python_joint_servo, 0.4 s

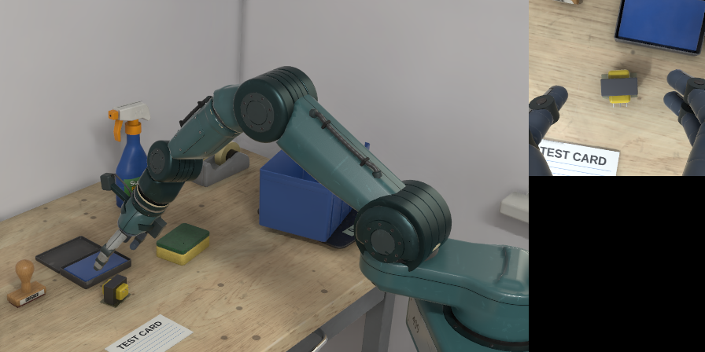R joints 23 18 53 83 21 15 61, 580 -373 97, 43 -26 -87, -52 -85 0, 75, tips 0 -45 122, 10 44 123, -10 44 123. Torso joints 805. Camera 489 902 862, -11 -89 -44, -99 9 5
arm.servo_j([0.406, 0.316, 0.932, 1.452, 0.362, 0.254, 1.073])
arm.gripper.move(0.075)
arm.move_thumb(0.000, -0.045, 0.122)
arm.move_index(0.010, 0.044, 0.123)
arm.move_middle(-0.010, 0.044, 0.123)
torso.move(0.805)

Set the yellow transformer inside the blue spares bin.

arm.servo_j([0.432, 0.280, 1.008, 1.432, 0.435, 0.200, 1.004])
arm.gripper.move(0.060)
arm.move_thumb(0.000, -0.035, 0.122)
arm.move_index(0.010, 0.039, 0.123)
arm.move_middle(-0.010, 0.040, 0.123)
